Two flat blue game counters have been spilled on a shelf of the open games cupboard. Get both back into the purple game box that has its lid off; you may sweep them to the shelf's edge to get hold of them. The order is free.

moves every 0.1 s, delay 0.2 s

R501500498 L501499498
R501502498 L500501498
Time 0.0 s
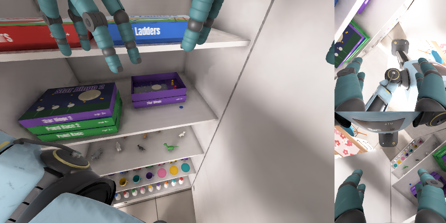C542 R524508284500600500416500554112t519434631i519566631m481566631r481434631e557492226 L472516303501600500584500446112t519566631i519434631m481434631r481566631e416499269

R501507498e500507500 L500507498e500507500
R500514498e500515500 L500515498e500516500
R500523497e500523499 L501523498e500523500
R500531497e503526498 L501531498e498528500
R501533498e504527497 L501533498e498530500
R501531498e503528498 L501531497e498529500
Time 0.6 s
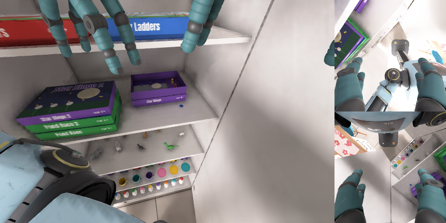C542 R524509284500600500416500554112t519434631i519566631m481566631r481434631e557493226 L472516303500600500584499446112t519566631i519434631m481434631r481566631e415500270

R501528498e501528499 L501528497e499528500
R501527497e500528500 L501527497e500528500
R500527497e500528500 L500526498e500528500
R500526498e499528500 L500526498e500528500
R500527498e500528500 L500526498e500527500
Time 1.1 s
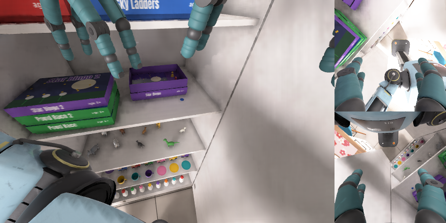C542 R524510284500600500416500554112t519434631i519566631m481566631r481434631e558493225 L473518303500600500584500446112t519566631i519434631m481434631r481566631e415501269

R501526498e499528500 L501526498e501527500
R501527498e500528500 L501527498e500528500
R501525498e499528501 L501525498e501527500
R501520498e496528503 L501520498e503525500
R500512498e497520502 L500512498
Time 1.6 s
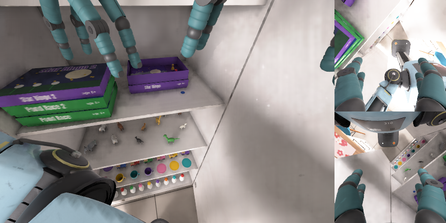C542 R524510284500600500416500554112t519434631i519566631m481566631r481434631e557493225 L473517303501600500584499446112t519566631i519434631m481434631r481566631e415501269

Re498511501
hold
hold
hold
hold
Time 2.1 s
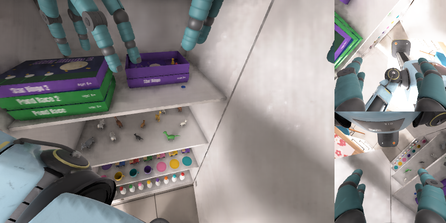C542 R524508284500600500416500554112t519434631i519566631m481566631r481434631e556492226 L472516303501600500584499446112t519566631i519434631m481434631r481566631e415499270

R501500498
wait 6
L504511507504498498500t500495500i500505500m500505500r500495500e493507510
L508523516507496496500t500489500i500511500m500511500r500489500e485514521
L512537528512493493500t500488500i500512500m500512500r500488500e479523532
L516544537515491491500t500489500i500511500m500511500r500489500e479524530
L519549543517490491500t500489500i500511500m500511500r500489500
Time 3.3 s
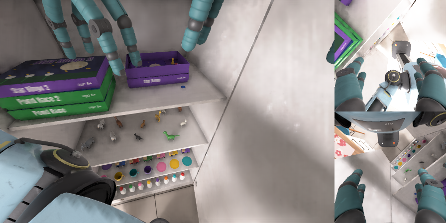C542 R524508284500600500416500554112t519434631i519566631m481566631r481434631e556492226 L474520306503600504586500448101t519558631i519441631m481441631r481559631e412502275

L523549545517489491500t500489496i500511498m500511498r500489498
L526547545518488492500t500489490i500511493m500511493r500489493
L528545546518487492500t500484483i500513486m500513486r500487486e503502513
L529543549517487493500t500485484i500516483m500516483r500484483e509499521
L531541551517486494500t500489488i500513485m500513485r500487485e516497527
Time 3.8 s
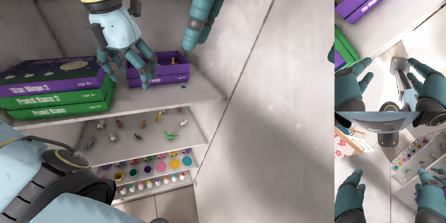C542 R524508283500600500416500554112t519434631i519566631m481566631r481434631e557492226 L482539324511596526592500462066t519540625i519458628m481458628r481542628e409507282

L533538553516486495500t500496496i500510490m500510490r500490490e524495535
L536535553516485495500t500498498i500504496m500504496r500496496e532496540
L538531553515484496500t500498498i500502497m500502497r500497497e540497545
L541528553515484497500t500498499i500502499m500502499r500498499e547501547
L542524554514483498500t500494497i500509496m500509496r500491496e554505548
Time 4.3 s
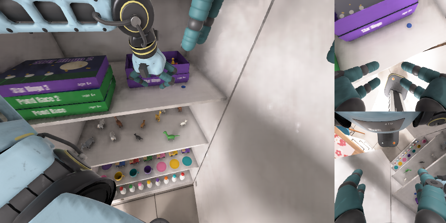C542 R524508284500600500416500554112t519434631i519566631m481566631r481434631e557492226 L493553344509589545598501479037t519527611i519473611m481473611r481527611e417505292

L544522555514483499500t500498499i500503499m500503499r500497499e559511547
L545518555513482499500t500495497i500508496m500508496r500492496e563517546
L545515553512483499500t500503501i500497501m500497501r500504501e562528545
L539511544509485500500t500503501i500496501m500496501r500504501e552536542
L530509533507488500500e539542537
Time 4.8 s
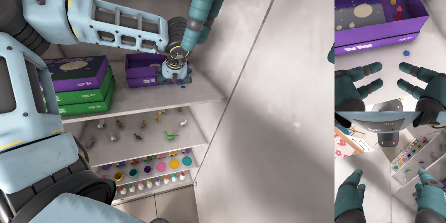C542 R524508283500600500416500554112t519434631i519566631m481566631r481434631e556492226 L510563368496578562600501505025t519521608i519480608m481480608r481520608e443509314

L517505520e523533525
hold
L502500503
hold
hold
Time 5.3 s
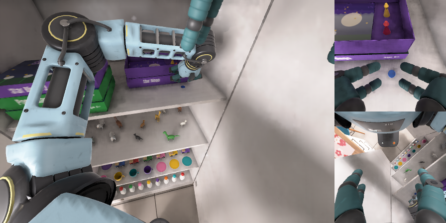C542 R523508283500600500416500554112t519434631i519566631m481566631r481434631e556492225 L519566380487574566598501518033t519525609i519475609m481475609r481524609e453519323

L501500498501500500500
hold
hold
hold
L500509505
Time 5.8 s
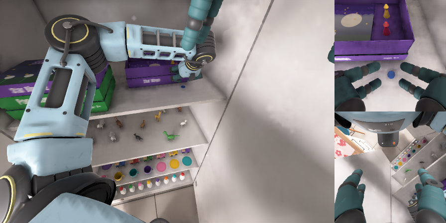C542 R523508283500600500416500554112t519434631i519566631m481566631r481434631e556492226 L520566380487573567598500518033t519525609i519475609m481475609r481524609e453520323

L500519511500499499500t500499500i500501500m500501500r500499500
L501527512t500498499i500504498m500504498r500497498
L501527509t500495500i500504500m500504500r500496500
L501520504t500495500i500505500m500505500r500495500
Lt500495501i500504501m500504501r500496501
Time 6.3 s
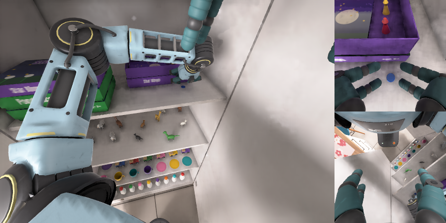C542 R523508283500600500416500554112t519434631i519566631m481566631r481434631e556492226 L520572383487573567598500519030t519523609i519477609m481477609r481523609e454522325

L500504498t500495500i500505500m500505500r500495500
L499503498t500495500i500505500m500505500r500495500
Lt500495500i500505500m500505500r500495500
Lt500495500i500505500m500504500r500495500
Lt500495500i500505500m500504501r500496501
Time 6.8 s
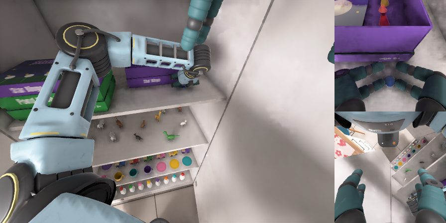C542 R523508283500600500416500554112t519434631i519566631m481566631r481434631e556492226 L520575384487573567598499519015t519515609i519484609m481483608r481516609e454523326

Lt500495500i500505500m500504501r500496501
Lt500495500i500505500m500499501r500501501
Lt500495500i500505500r500501500
Lt500496500i500505500
Lt500500499i500500499m500501500r500499500
